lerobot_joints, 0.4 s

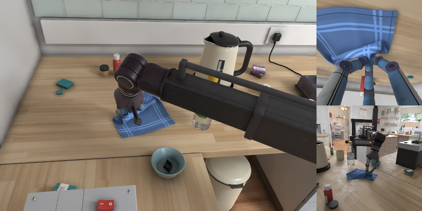R joints -11 180 182 -20 -74 -16, 920 85 52, 34 -27 -90, 84 52 16, 0, tips 0 -7 148, 5 6 148, -5 2 148. Torso joints 654. Camera 484 544 623, 42 -63 -66, -79 -61 7
{"j1.pos": -11.0, "j2.pos": 179.5, "j3.pos": 182.3, "j4.pos": -20.3, "j5.pos": -73.9, "j6.pos": -15.6, "grip.pos": 0, "thumb_x.pos": 0.0, "thumb_y.pos": -7.5, "thumb_z.pos": 147.8, "index_x.pos": 5.5, "index_y.pos": 6.1, "index_z.pos": 148.2, "middle_x.pos": -5.3, "middle_y.pos": 2.4, "middle_z.pos": 148.3, "t1.pos": 653.6}

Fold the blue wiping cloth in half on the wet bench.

{"j1.pos": -9.0, "j2.pos": 190.6, "j3.pos": 193.4, "j4.pos": -11.4, "j5.pos": -79.7, "j6.pos": -19.8, "grip.pos": 0, "thumb_x.pos": 0.0, "thumb_y.pos": -1.7, "thumb_z.pos": 145.3, "index_x.pos": -0.7, "index_y.pos": -0.6, "index_z.pos": 144.4, "middle_x.pos": 2.6, "middle_y.pos": -1.2, "middle_z.pos": 144.2, "t1.pos": 652.9}
